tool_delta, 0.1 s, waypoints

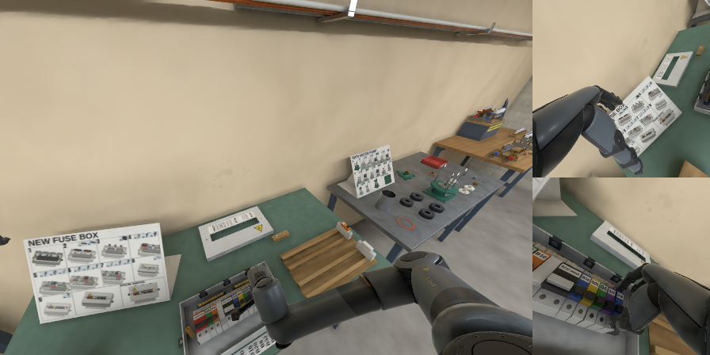R -34 679 295, 2 100 4, -29 -3 96, 25, tips 15 19 123, 26 75 125, 6 45 65, -13 42 58. L -545 303 164, 0 100 0, -1 0 -100, 96, tips 17 13 122, 29 -106 123, 6 -107 125, -18 -107 121. Base. Head -14 34. Camera 1605, 0 56 83, 100 0 0

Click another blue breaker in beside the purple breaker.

R500500496500500500485t502507499i499494499m500500501r500500500 L500501500500500500500t500500500i500500500m500500500 B500500500 E499496
